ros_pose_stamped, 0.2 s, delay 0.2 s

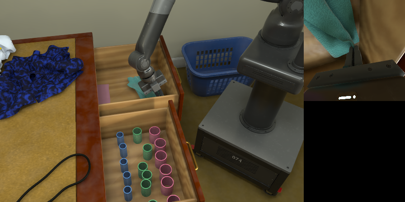R 383 410 58, -33 -23 -92, -49 -79 38, 3. Camera -87 1171 977, 39 -57 -73, -83 -56 0
pose: {position: {x: 0.3826, y: 0.4105, z: 0.0582}, orientation: {x: 0.937, y: -0.281, z: -0.126, w: 0.163}}
gripper: {position: 0.0033}

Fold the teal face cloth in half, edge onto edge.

pose: {position: {x: 0.3808, y: 0.4072, z: 0.0426}, orientation: {x: 0.935, y: -0.280, z: -0.134, w: 0.173}}
gripper: {position: 0.0000}
